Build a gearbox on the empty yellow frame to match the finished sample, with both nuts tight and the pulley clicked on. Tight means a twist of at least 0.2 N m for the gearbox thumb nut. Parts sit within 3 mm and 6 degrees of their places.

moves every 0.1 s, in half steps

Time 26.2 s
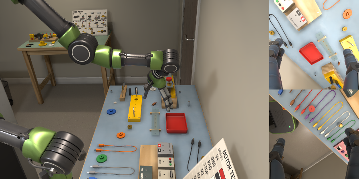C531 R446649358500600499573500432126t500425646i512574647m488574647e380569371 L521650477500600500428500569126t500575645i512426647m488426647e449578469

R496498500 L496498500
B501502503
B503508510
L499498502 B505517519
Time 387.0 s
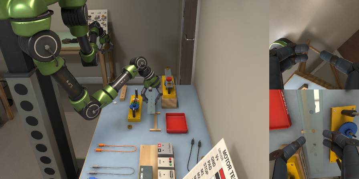C531 R518681529497600501400497506036t500473645i512526647m488526647e440654476 L435675698500600500589500546022t500520630i512481630m488481631e421649608

hold
R498496499
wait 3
R497498503
R494498508
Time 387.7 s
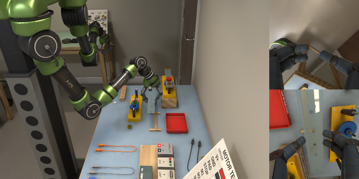C531 R518681529497600501400497506036t500473645i512526647m488526647e440653476 L435675698500600500589500546022t500520630i512481630m488481631e421649608

R491498516
R487498518
R487498520
R486498522501498498500
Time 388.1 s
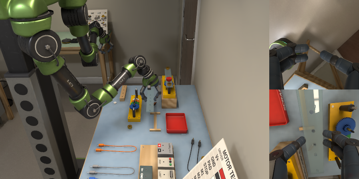C531 R516681533497600501400497506036t500473645i512526647m488526647e440653478 L435675698500600500589500546022t500520630i512481630m488481631e421649608

R485498524
R484498521
R484498521500500500500
R486498522
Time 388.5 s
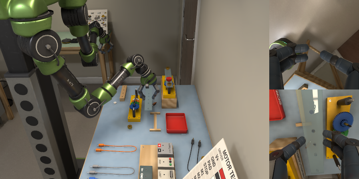C531 R514681537498600501400497505036t500473645i512526647m488526647e439653479 L435675698500600500589500546022t500520630i512481630m488481631e421649608

R486496522
R484496521
R480498520
R478498519
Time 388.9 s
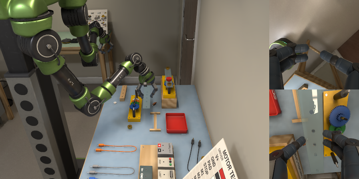C531 R511681541497600501400497505036t500473645i512526647m488526647e439652481 L435675698500600500589500546022t500520630i512481630m488481631e421649608

R477498516
R477496516
R476498514
R475498511
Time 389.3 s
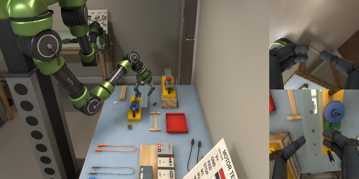C531 R508681544497600501400497505036t500473645i512526647m488526647e438652482 L435675698500600500589500546022t500520630i512481630m488481631e421649608

R474500510
R473500507
R472500505
R472500503
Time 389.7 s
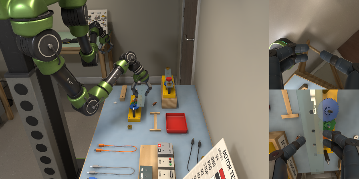C531 R503681546497600501400497505036t500473645i512526647m488526647e436653482 L435675698500600500589500546022t500520630i512481630m488481631e421649608

R472500503
R472500503
R471500502
R471500502
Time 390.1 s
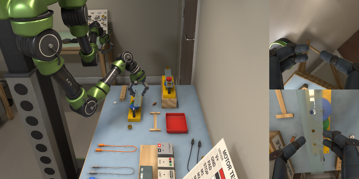C531 R499681546497600501400497505036t500473645i512526647m488526647e434654481 L435675698500600500589500546022t500520630i512481630m488481631e421649608

R473500501
R478500501
R483500499
R487500499i500493498
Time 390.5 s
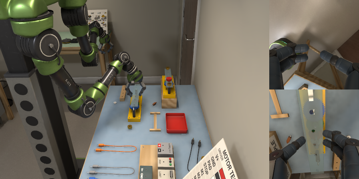C531 R495681547498600501400497505036t500473645i512526647m488526647e432654480 L435675698500600500589500546022t500520630i512481630m488481631e421649608

hold
hold
hold
hold
R498502499
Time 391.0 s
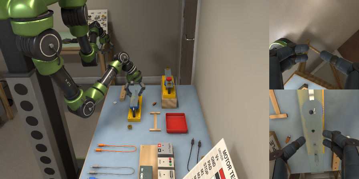C531 R494682547497600501400497505036t500473645i512526646m488526647e432654480 L435675698500600500589500546022t500520630i512481630m488481631e421649608

R496504498
R496506500
R496506498
R498506499
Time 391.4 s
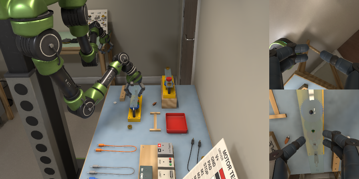C531 R494683547497600501400497505036t500473645i512526646m488526647e432654480 L435675698500600500589500546022t500520630i512481630m488481631e421649608

R499506497
R498508499
R498508499
hold
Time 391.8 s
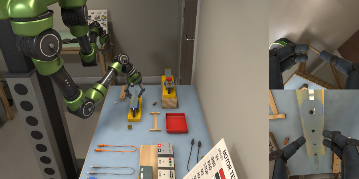C531 R494684547497600501400497505036t500473645i512526646m488526647e431655480 L435675698500600500589500546022t500520630i512481630m488481631e421649608

hold
R499498497
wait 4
R498500499
hold
R496502500502502501500
R496502498
